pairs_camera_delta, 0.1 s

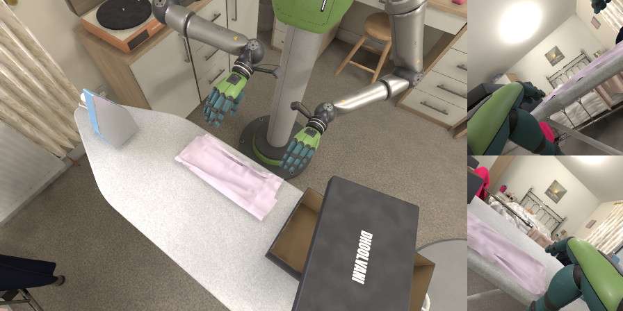R -28 -119 764, -28 80 54, -45 38 -81, 96, tips 15 -12 123, 21 104 125, 4 106 126, -13 107 122, -28 104 102. L 177 21 798, -45 85 28, 38 -11 92, 96, tips 15 12 123, 21 -103 125, 4 -106 126, -13 -107 122, -28 -104 102. Camera 1588, -2 -46 -89

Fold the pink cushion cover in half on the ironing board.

R: position x=-11 y=-21 z=+26 rotation rx=-4.4 ry=-1.0 rz=+4.0 thumb thumb_x=+0 thumb_y=+0 thumb_z=+0 index index_x=+0 index_y=+2 index_z=+0 middle middle_x=+0 middle_y=+0 middle_z=+0 ring ring_x=+0 ring_y=-1 ring_z=+0 little little_x=+0 little_y=+1 little_z=+1 | L: position x=-3 y=+3 z=-1 thumb thumb_x=+0 thumb_y=+0 thumb_z=+0 index index_x=+0 index_y=-2 index_z=-1 middle middle_x=+0 middle_y=+1 middle_z=+0 ring ring_x=+0 ring_y=+1 ring_z=+0 little little_x=+0 little_y=+0 little_z=+0
